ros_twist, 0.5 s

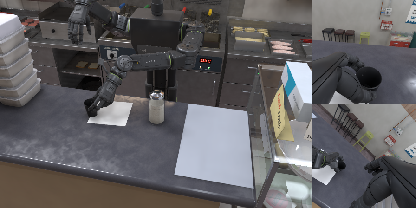R 555 -183 1472, 0 0 -100, 100 0 0, 81, tips 13 -10 103, 18 89 104, 3 89 105, -11 90 102, -24 88 86. L 697 -124 1257, 24 -66 -71, -94 -34 0, 41, tips 12 -12 104, 20 -67 105, 5 -65 105, -8 -33 49, -18 -34 44. Camera 1473 297 1900, -78 -17 -60, -21 98 1

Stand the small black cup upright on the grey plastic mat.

right_twist: {linear: {x: 0.000, y: 0.000, z: 0.000}, angular: {x: 0.00, y: 0.00, z: 0.00}}
right_gripper: {position: 0.081}
right_thumb: {thumb_x: 0.000, thumb_y: 0.000, thumb_z: 0.000}
right_index: {index_x: 0.000, index_y: 0.000, index_z: 0.000}
right_middle: {middle_x: 0.000, middle_y: 0.000, middle_z: 0.000}
right_ring: {ring_x: 0.000, ring_y: 0.000, ring_z: 0.000}
right_little: {little_x: 0.000, little_y: 0.000, little_z: 0.000}
left_twist: {linear: {x: 0.000, y: 0.011, z: 0.121}, angular: {x: 0.00, y: 0.00, z: 0.00}}
left_gripper: {position: 0.027}
left_thumb: {thumb_x: 0.000, thumb_y: 0.000, thumb_z: 0.000}
left_index: {index_x: 0.000, index_y: 0.000, index_z: 0.000}
left_middle: {middle_x: 0.000, middle_y: 0.000, middle_z: 0.000}
left_ring: {ring_x: 0.000, ring_y: -0.002, ring_z: -0.002}
left_little: {little_x: -0.001, little_y: -0.002, little_z: -0.002}
